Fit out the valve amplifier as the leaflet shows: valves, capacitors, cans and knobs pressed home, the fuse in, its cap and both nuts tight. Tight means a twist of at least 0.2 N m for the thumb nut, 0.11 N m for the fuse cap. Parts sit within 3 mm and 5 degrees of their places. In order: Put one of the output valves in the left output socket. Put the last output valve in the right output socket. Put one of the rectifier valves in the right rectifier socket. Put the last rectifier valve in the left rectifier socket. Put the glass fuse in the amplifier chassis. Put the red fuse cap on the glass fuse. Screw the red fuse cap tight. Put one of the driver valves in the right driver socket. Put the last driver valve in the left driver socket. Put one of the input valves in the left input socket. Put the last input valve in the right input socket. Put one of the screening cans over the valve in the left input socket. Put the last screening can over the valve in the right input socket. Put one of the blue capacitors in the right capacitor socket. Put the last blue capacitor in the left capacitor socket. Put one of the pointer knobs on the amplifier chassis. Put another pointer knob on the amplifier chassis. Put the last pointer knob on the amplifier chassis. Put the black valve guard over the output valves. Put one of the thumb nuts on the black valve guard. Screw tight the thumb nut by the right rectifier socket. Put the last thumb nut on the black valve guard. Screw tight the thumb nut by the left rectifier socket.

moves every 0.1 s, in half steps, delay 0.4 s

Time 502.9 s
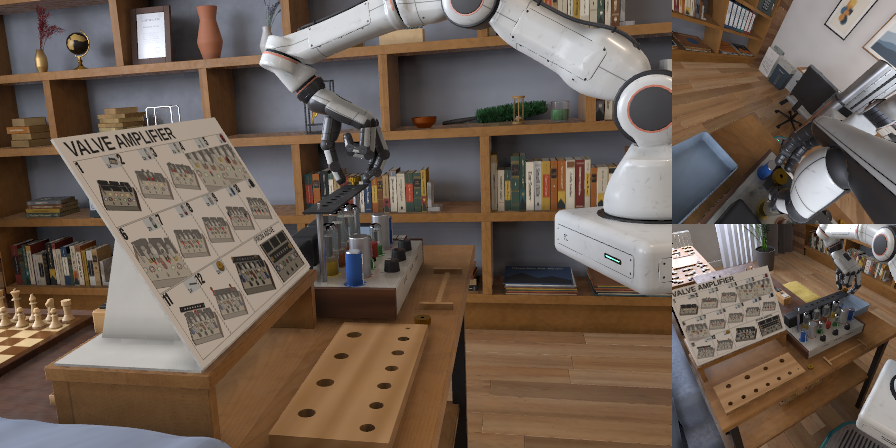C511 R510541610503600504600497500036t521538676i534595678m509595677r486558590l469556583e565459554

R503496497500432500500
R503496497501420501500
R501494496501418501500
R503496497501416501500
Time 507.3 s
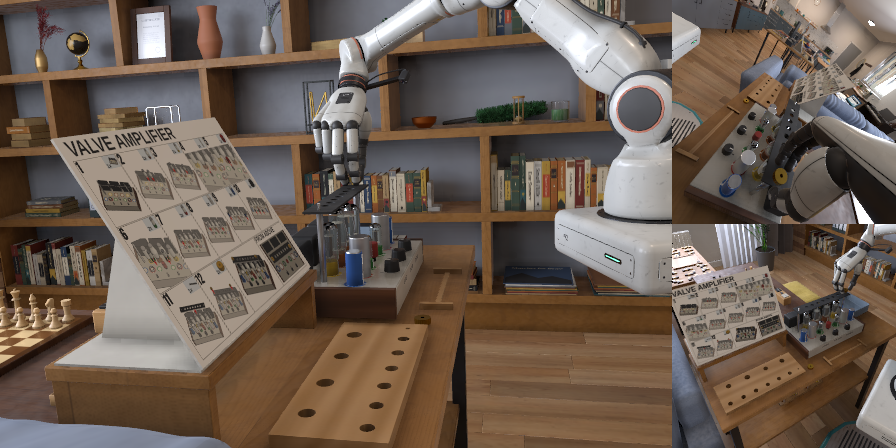C511 R509541605502600496464497407036t521538676i534595678m509595677r486557594l470555585e584451568

Rt500504500i500496500m500496500
Rt500504500i500496500m500496500
Ri500496500m500496500
Rt500504500i500496500m500496500
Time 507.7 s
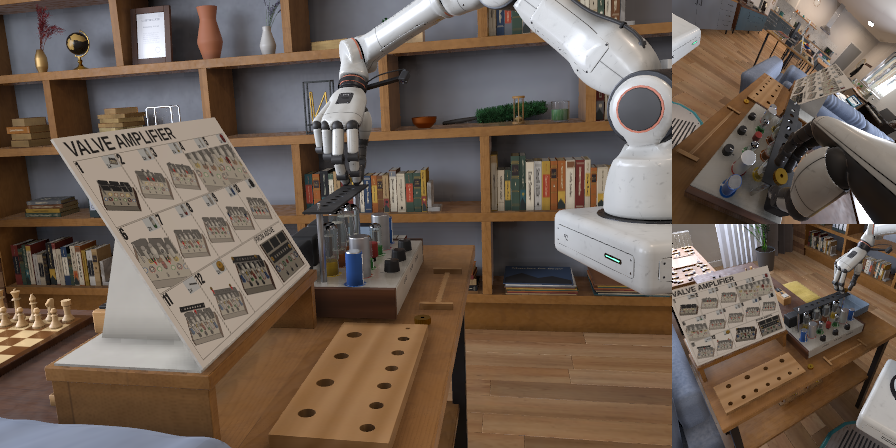C511 R509541605502600496465497407033t522539676i534593678m509593677r486557594l470555585e584451568

Rt500499500i500496500m500496500
Rt500502500i499500500m501500500
Rt501513496i498495498m500496498r500500497l500501498
Rt502525492i498490496m499491495r500500496l501500496
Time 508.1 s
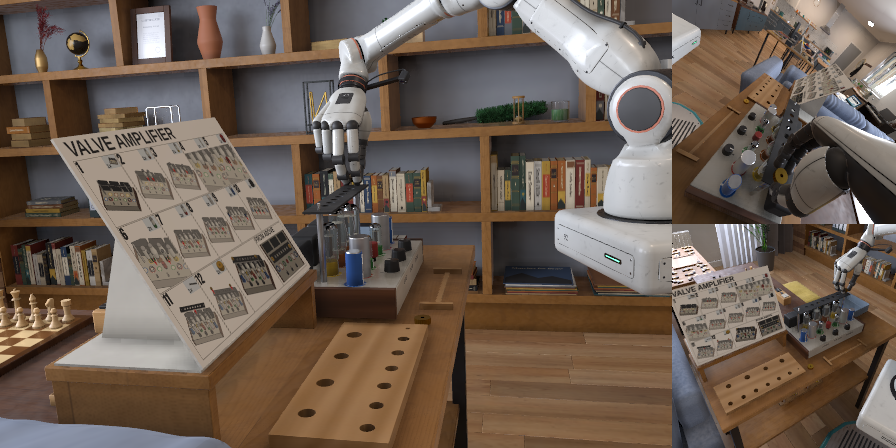C511 R509541605502600496465497407023t522544676i534588678m509588677r486557594l470555585e583451568

Rt502529489i498487495m499487494r500500496l501501496
Rt502526491r500500496l501501496
R500496497500504500500t501520494i498490497m500491497r500500496l501501496
R501496496500516500500t501518495i498491498m500492497r500501496
R503496497501530501500t501521493i498490497m500491496r500501496l500501497
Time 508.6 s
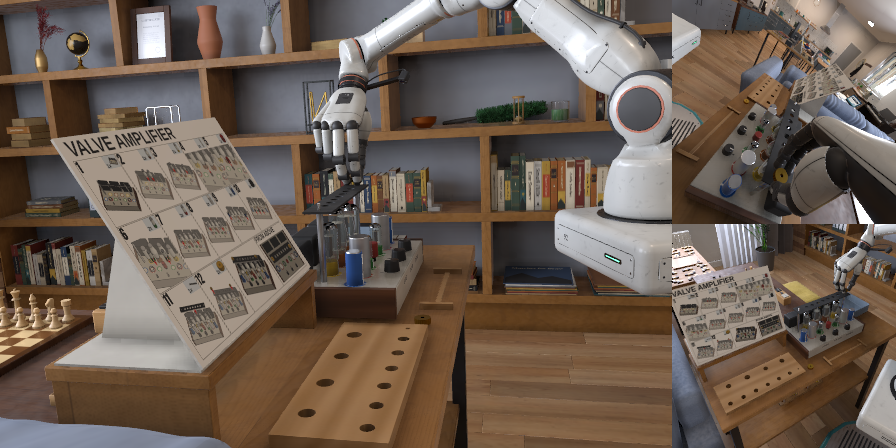C511 R509541605502600496464497407018t522547676i533586678m509586677r486557591l470556582e583451568

R503496497501546501500t502524491i498489496m500489495r500501496l500501497
R501498499501558501500t503528490i498488495m499488495r500501496l500501497
R501498499501562501500i498488496r500501496l500501497
R501496499500564503500r499501497
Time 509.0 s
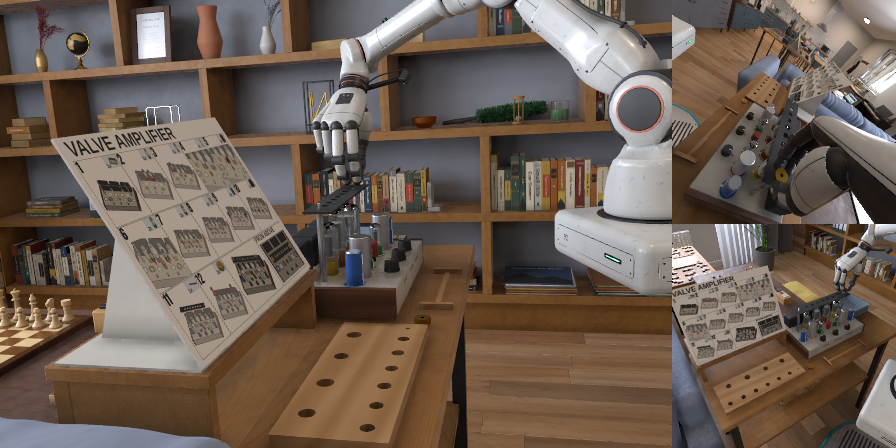C511 R509541605503600495459497409017t522547676i534585678m509585677r486558586l471557577e584450567

R501496499502562504500r499502498l500501499
R501498499503562503500
R501498499504562501500
R501498499504560501500
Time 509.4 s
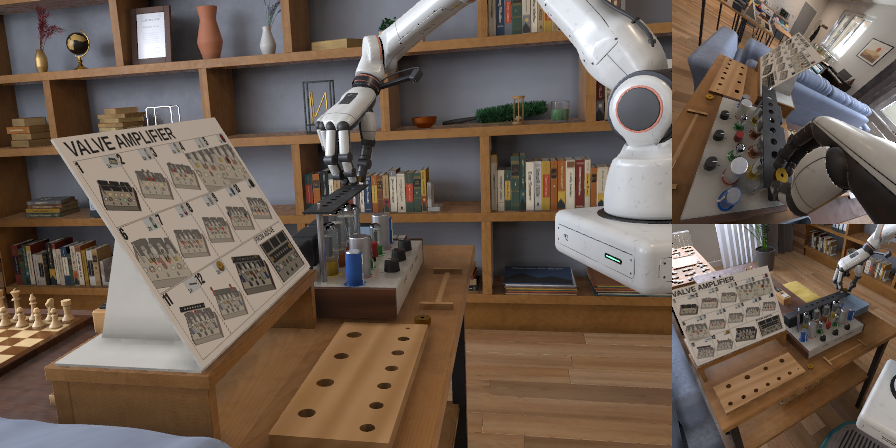C511 R508541605501600495426497432016t521547676i534585677m508585677r486559581l470558574e592441562

R501498499501560501500
R500498500501556501500
R500498500503548500500
R501498499504542498500
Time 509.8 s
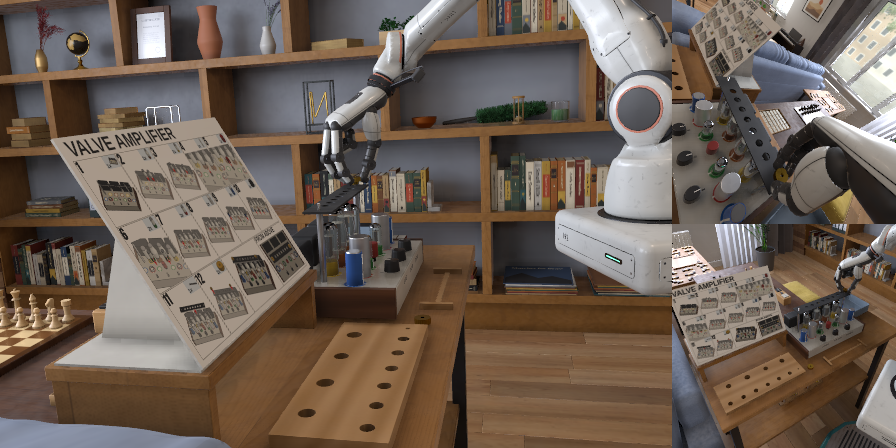C511 R507541605498600495403497475016t521548676i534585677m508585677r486560580l469559572e600432552

R501498499503538500500
R500498500503534500500
R500498500503530500500
R500498500503526500500
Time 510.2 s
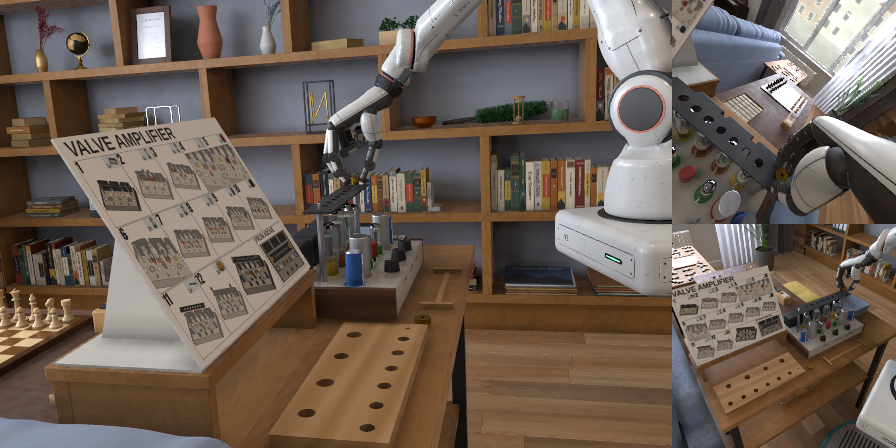C511 R506541606496600495401497514016t522548676i534585678m508585677r486560580l469559572e606427543

R501498501501522499500
R501498501501520499500
R501498501501520499500
R501498501501520499500
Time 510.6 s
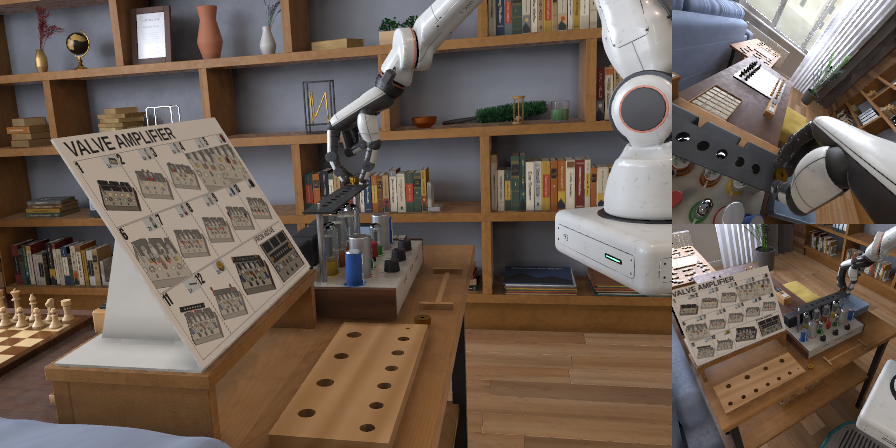C511 R506541606495600498410497543016t522548676i534585678m508585677r486560580l469559572e608425538

R501498501500520500500
R501498501500522500500
R501498501501522499500
R501498501501522499500
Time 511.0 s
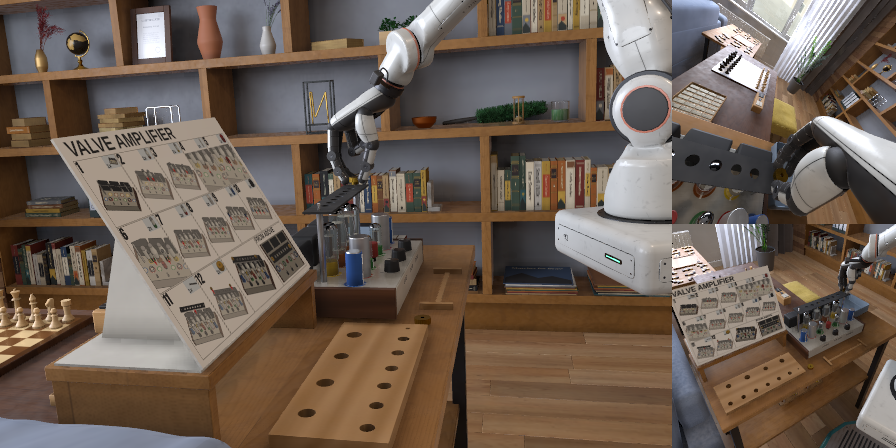C511 R506541607495600499418497558016t522548676i534585678m508585677r486560580l469559572e608425536

R501498501501526499500
R501500501500530497500
R501500501500534497500i497487495r500501499
R501498501501542499500
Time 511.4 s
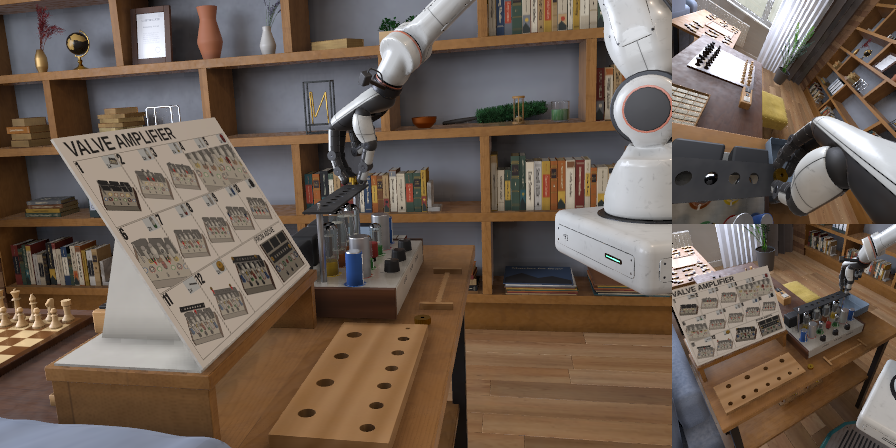C511 R506541607495600499429497570016t522548676i534585678m508585677r486560580l469559572e608425535

R501498501501550499500
R501500501501558499500
R501500501501562499500
R501498501501564499500
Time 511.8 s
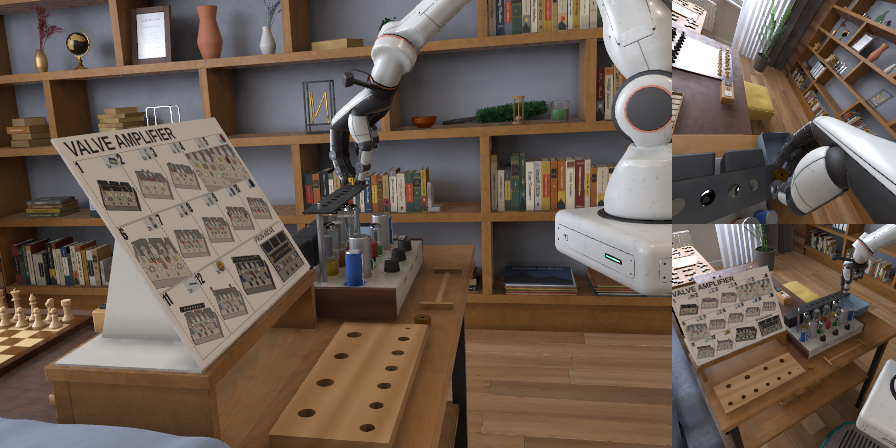C511 R505541608495600500443497582016t522548676i534585678m508585677r486560580l469559572e606425534

R503500503499562499500
R504500501499562499500
R503498500500564497500
R503498500500562497500
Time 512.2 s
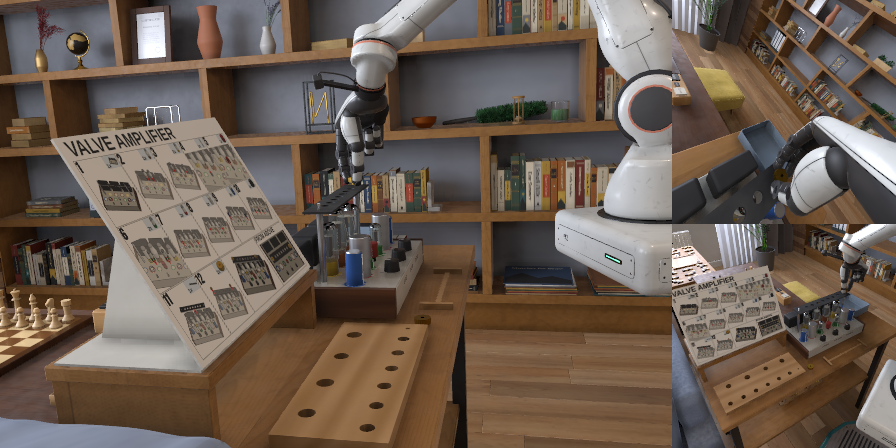C511 R506541609495600503486497599016t522547676i534584677m508584677r486561579l469559572e599427534

R504498501499562499500
R504498501499562499500
R504498501497564497500
R504498501497562497500
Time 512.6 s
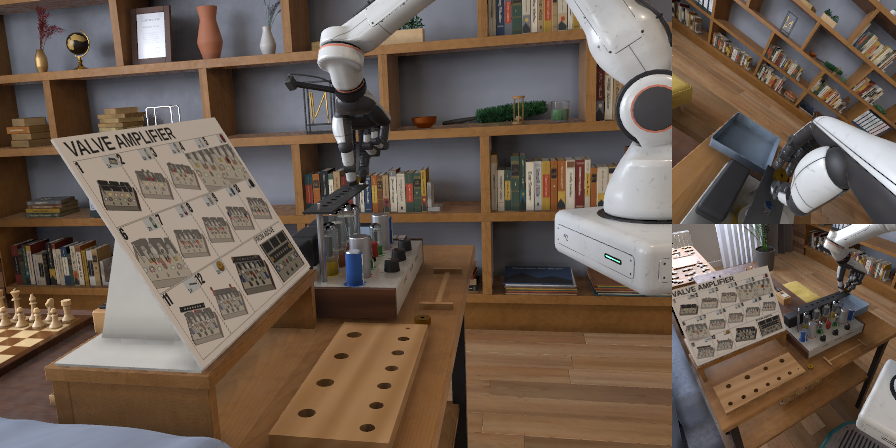C511 R507541610497600505534496594016t522547676i534584677m508584677r486561579l469559572e588433537

R506498500497562500500
R506498500497564500500
R506498500497562500500
R504498498497558500500
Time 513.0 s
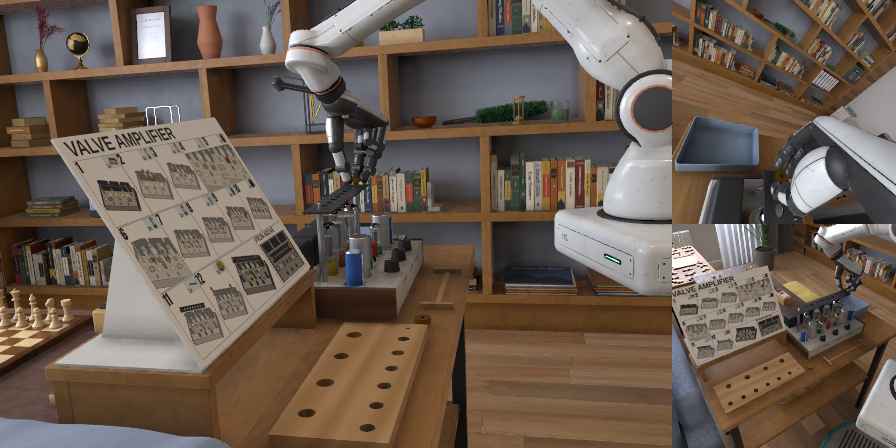C511 R508541610500600506574496568016t522547676i534584677m508584677r486561579l469559572e577442542

R504498498497548500500
R504498498497532500500
R504498498497516500500
hold
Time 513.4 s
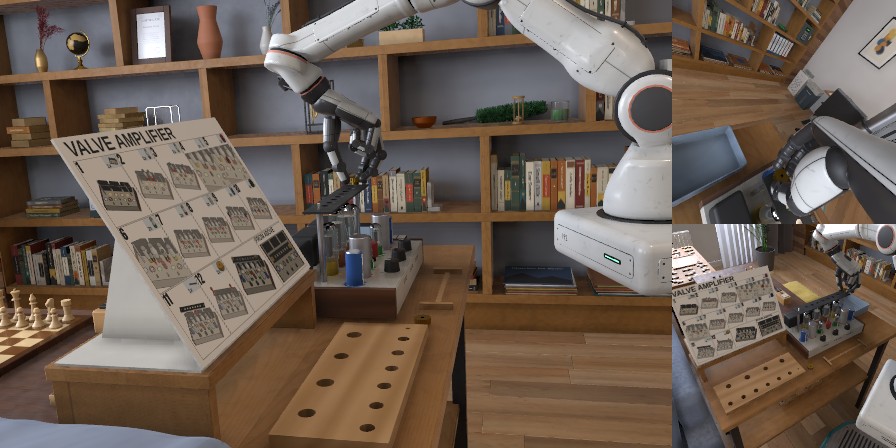C511 R509541610502600505596497526016t522547676i534584677m508584677r486561579l469559572e568452549

hold
Rt501518494i498492497m500493497
Rt500504499i500498499m500498499
Rt500499500i500501500m500501500
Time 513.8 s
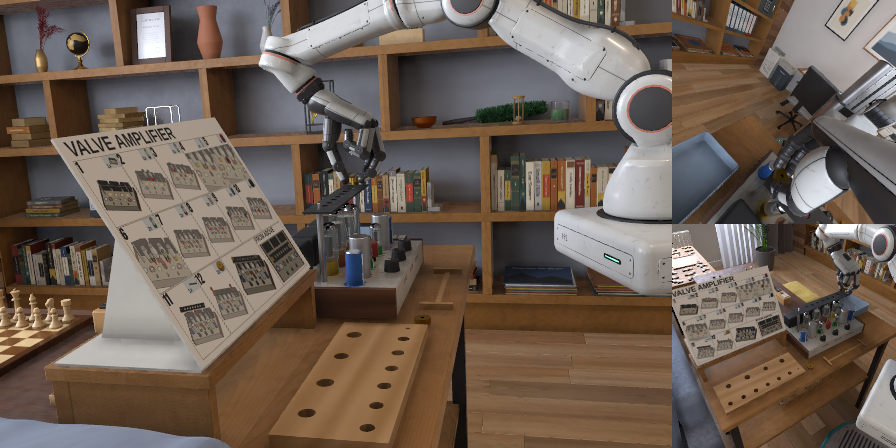C511 R510541610503600504600497501016t521547676i534584677m508584677r486561579l469559572e564459554

Rt500499500i500502500m500502500
Rt500499500i500502500m500502500
Rt500499500i500503500m500502500
Rt501494499i500507500m500507500r500499502l500499502
Rt501493500i500507501m501507501r500495505l500499505
Rt500495500i500505501m501506501r500497508l500498506
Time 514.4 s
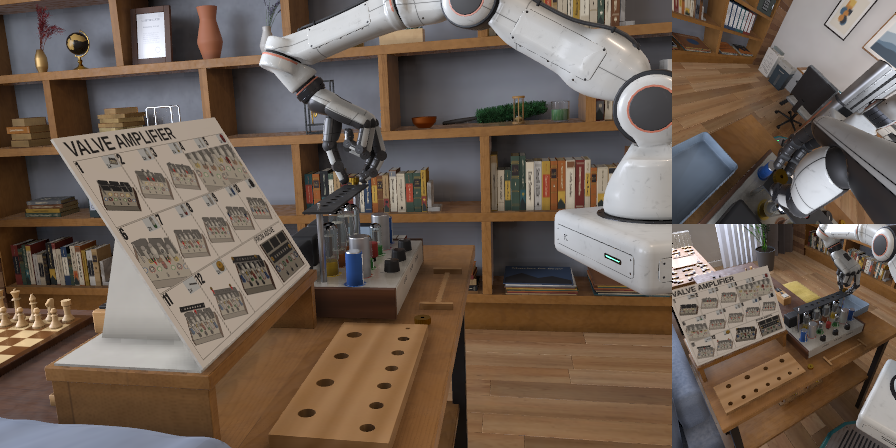C511 R510541610503600504600497500021t521544676i534586677m508586677r486561579l469559572e564459554

Rr500499505l502496506
Ri500501500r500500503l501497505
Ri500501500r500500503l501498504
Rt500501500r500500503
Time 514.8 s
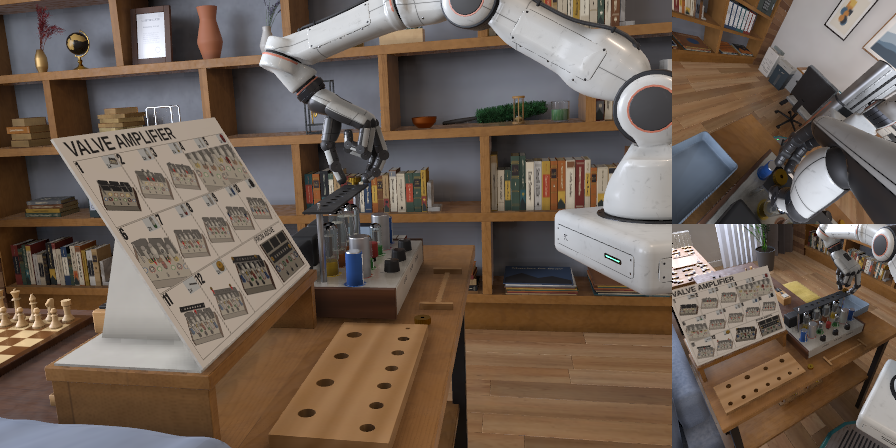C511 R510541610503600503600497500032t522539676i534592677m508592677r486559582l469559575e564459554

Rr500500503l501500502
Rr500500503l500501502
R501498499500494500500r500500503
R501498499500478500500
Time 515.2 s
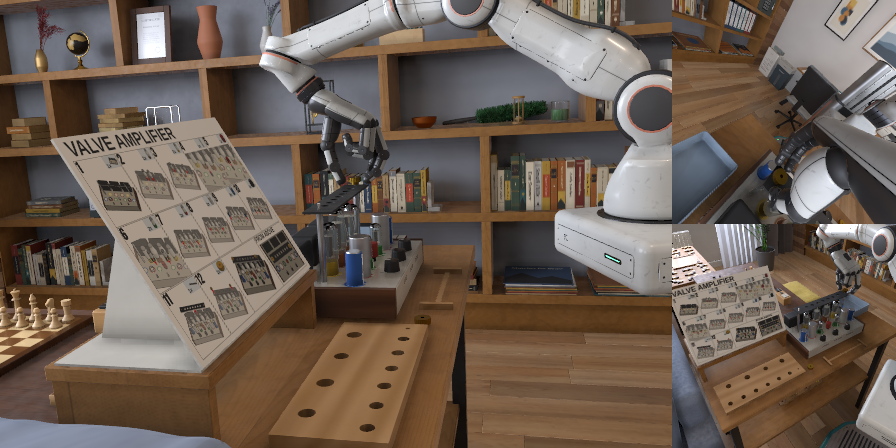C511 R510541610503600503600497500036t521537676i534595678m509595678r486557589l470555582e564459554

R504498498501460501500
R504496498501438501500
R503494497500422500500
R501494496500416500500
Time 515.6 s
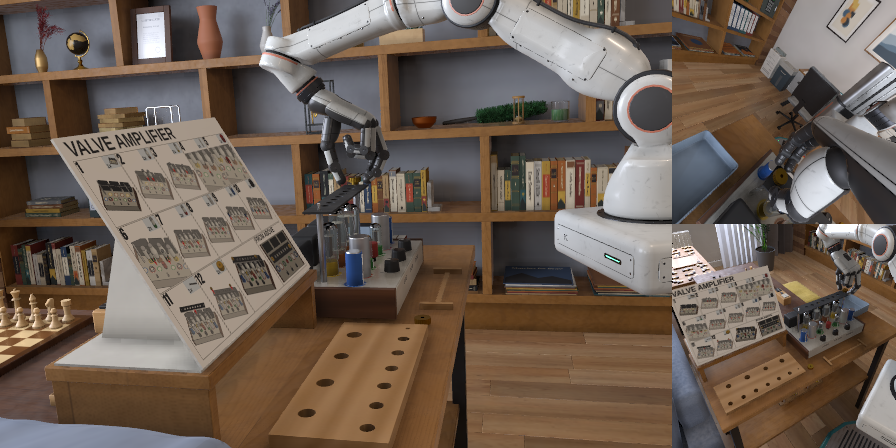C511 R510541610503600503600497502036t521538676i534595678m509595678r486557593l470555584e565459554

R503496497501418501500
R503496497501418501500
R504496498501418501500
R504496498503418503500
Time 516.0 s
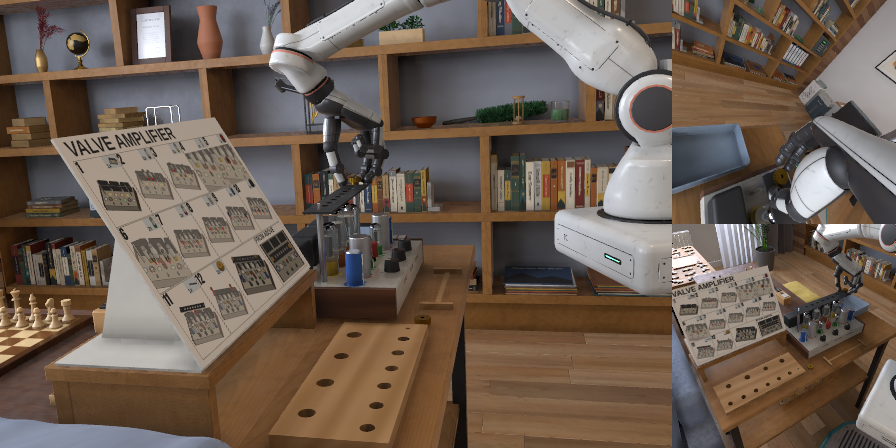C511 R509541610501600504585497552036t521538676i534595678m509595678r486557593l470555585e571448546

R504496498503418503500
R504496498501416501500
R503496500500418503500
R503496500500424503500
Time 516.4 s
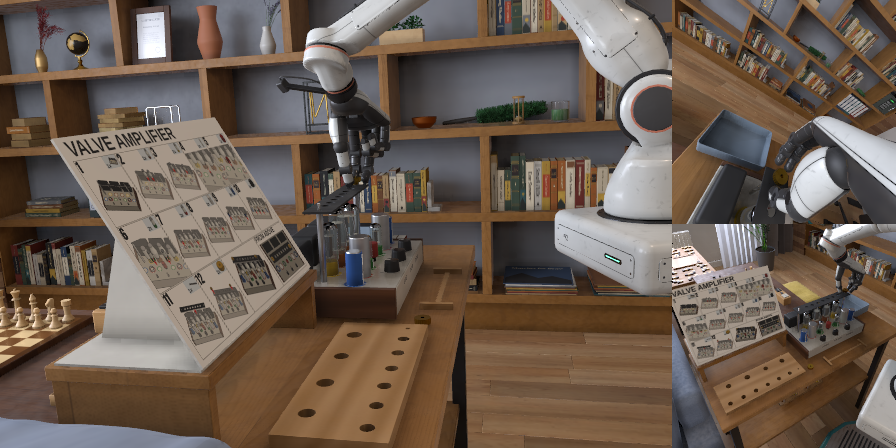C511 R507542610499600503537497593036t521538676i534595678m509595678r486557593l470555585e584435539

R504496498500432503500
R503496500500444503500
R503498500500452503500
R501498501500460503500
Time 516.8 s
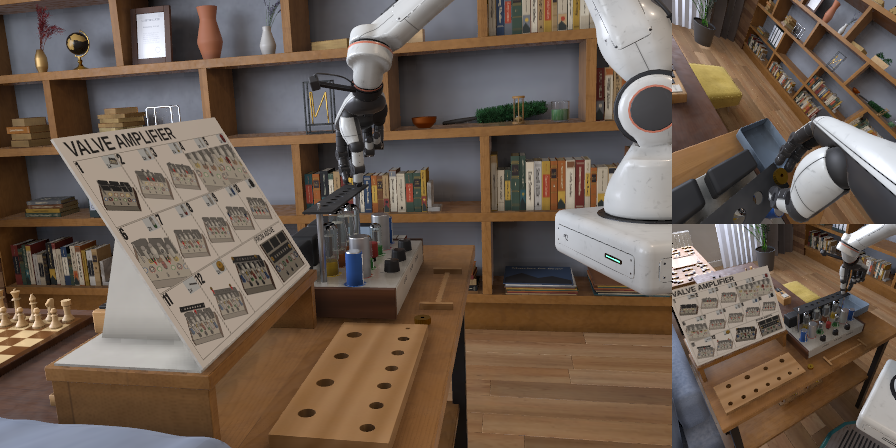C511 R506542609497600502482497598035t521538676i534595678m509595678r486557593l470555585e599427535

R503498503499466501500
R504496501499470501500
R503496503500472503500
R503498503499472501500
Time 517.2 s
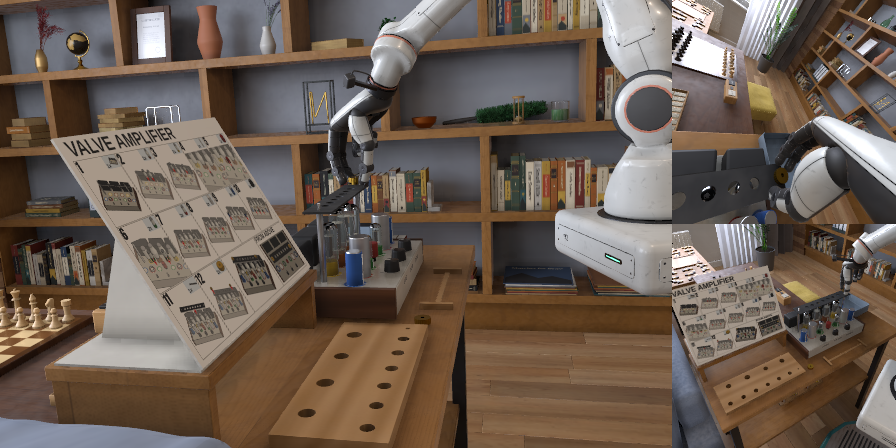C511 R505542607497600501440497580036t521538676i534595678m509595678r486557593l470555585e606425534

R501498501499472501500
R501498501499472501500
R501500499499468501500
R501500499499464501500
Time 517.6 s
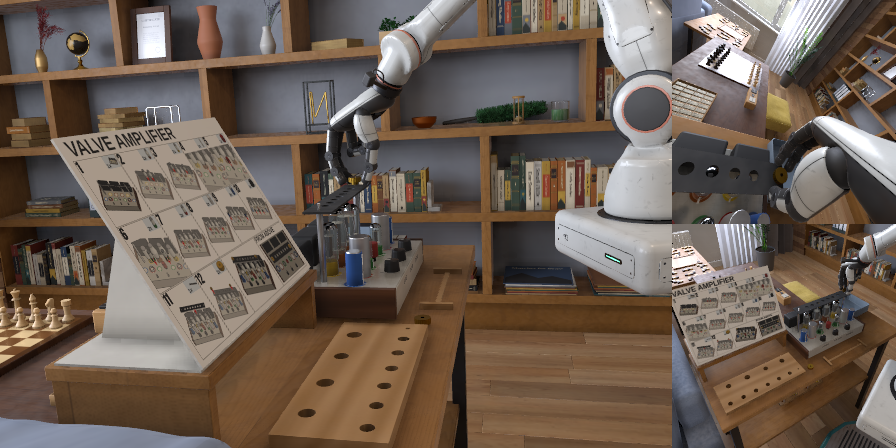C511 R506541607496600500421497561036t521538676i534595678m509595678r486557593l470555585e608425536

R500496500499460501500
R501496501499454501500
R501498501496446502500
R500498500496438502500
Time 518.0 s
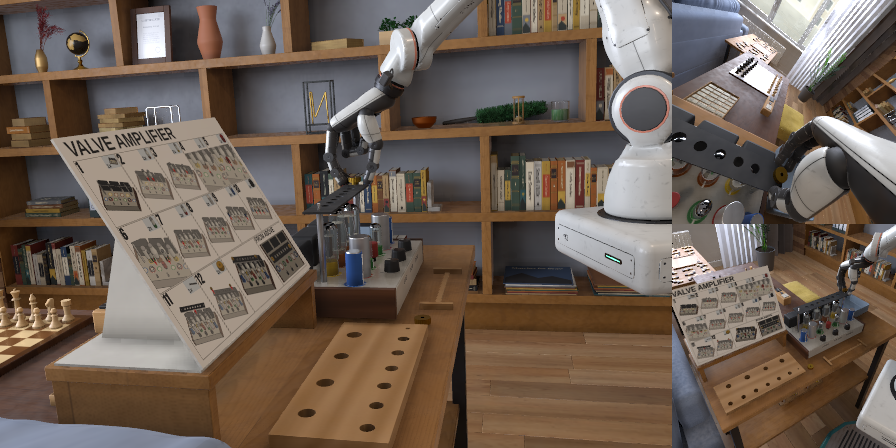C511 R506542606497600499409497541036t521538676i534595678m509595678r486557593l470555585e608425538

R500498500497428500500
R500498500497420500500
R501498501497418500500
R501500501497418500500
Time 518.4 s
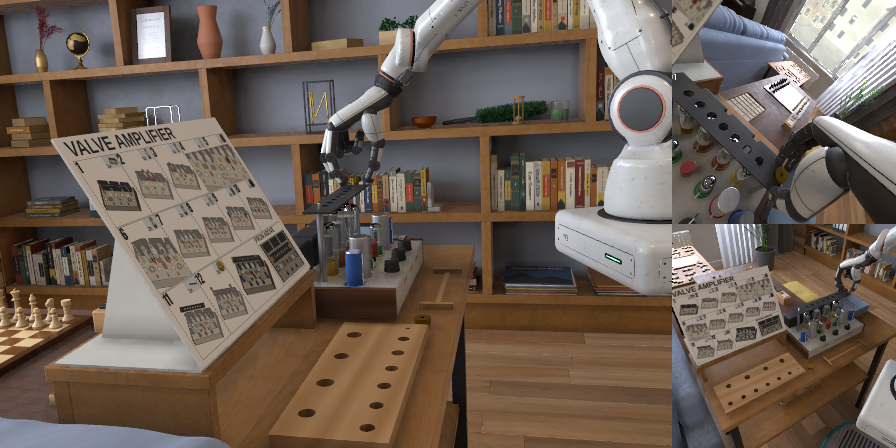C511 R507541606497600498400497503036t521538676i534595678m509595678r486557593l470555585e605428544

R501500501496416499500
R500498500497418497500
R500498500497434497500
R501498499497452497500
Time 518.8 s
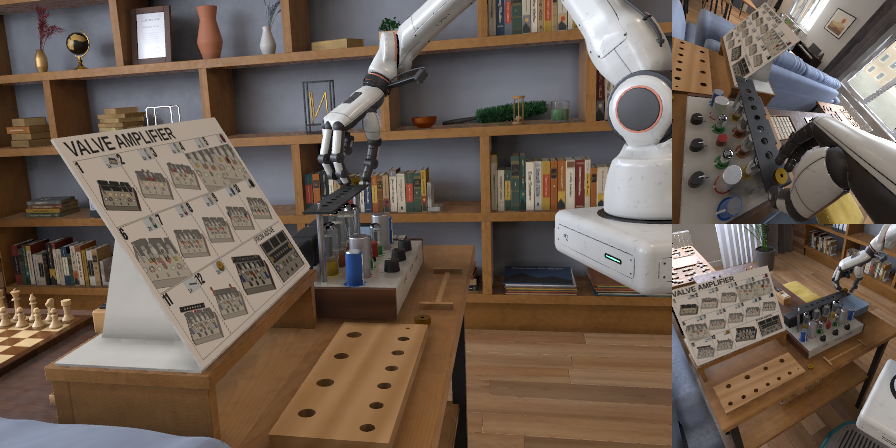C511 R508541605499600497412497452036t521538676i534595678m509595678r486557593l470555585e597435556

R501500499497474497500
hold
R503498497
R503498497500500497500
